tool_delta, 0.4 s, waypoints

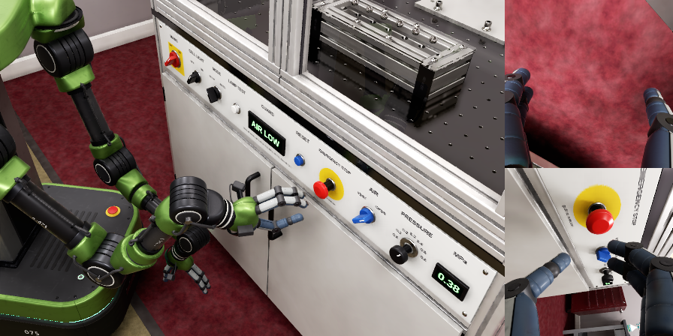R 95 773 737, 98 1 18, 3 -99 -11, 43, tips 0 -30 146, 12 29 146, -12 29 147. L -217 1390 993, 10 99 -7, -94 11 33, 126, tips 0 75 145, 12 -74 147, -12 -74 147. Camera 1492, 0 67 75, 100 0 0

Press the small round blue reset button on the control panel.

R573483489498504487501t500500500i500500500m500500500 L500500500
